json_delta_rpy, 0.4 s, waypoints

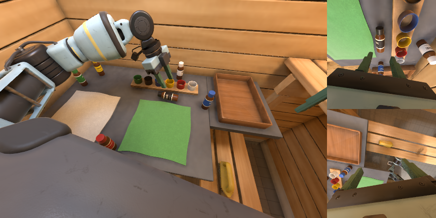R 400 -255 1022, 0 0 -100, -82 -57 0, 110. L 561 138 906, 2 -41 -91, 98 -17 10, 49. Base. Head 20 54. Camera 207 25 1218, 55 20 -81, 34 -94 0

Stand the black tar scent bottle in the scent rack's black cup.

{"right": {"position": {"x": 0.0, "y": 0.3, "z": 0.6}}, "left": {"position": {"x": -3.0, "y": -6.4, "z": -20.0}, "rotation": {"roll": -5.2, "pitch": 5.5, "yaw": 11.2}}}
